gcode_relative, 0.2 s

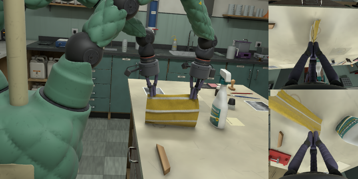R 285 -634 161, 5 8 -100, 87 -50 0, 4. L 290 -452 163, 7 -22 -97, 87 49 -5, 4. Camera -775 -280 498, 95 -8 -29, -6 -100 7

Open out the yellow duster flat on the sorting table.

T1 G91 G1 X-14.1 Y0.7 Z11.6 A0.0 B0.0 C0.0 S1.1
T2 G91 G1 X-13.5 Y-0.4 Z12.1 A-0.7 B0.4 C0.2 S0.0
